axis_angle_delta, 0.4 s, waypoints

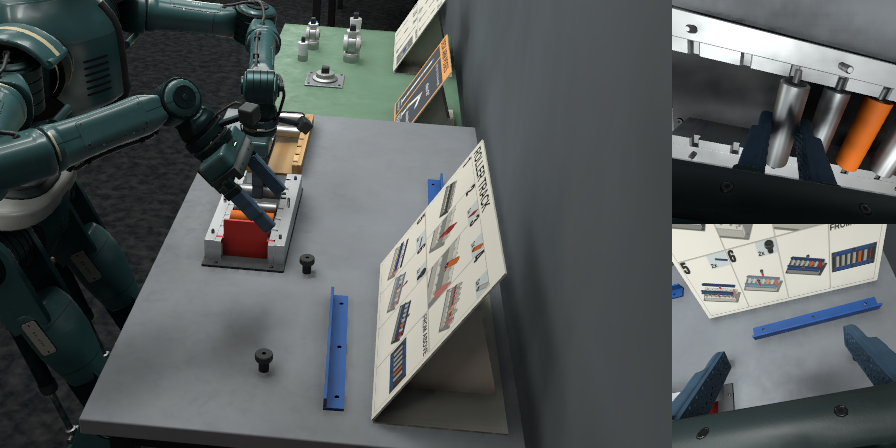R 475 -328 218, 68 0 -73, 1 -100 1, 110. L 404 20 63, 0 0 -100, 0 -100 0, 24. Base. Camera 634 -1520 858, -4 87 -49, 100 8 5

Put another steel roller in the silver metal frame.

right position: 0.0 0.0 0.0
left position: 0.0 0.0 -0.5; rotation: 0.50 -0.45 0.74 0.1; gripper: 1.1
base: 0.0 0.0 0.0
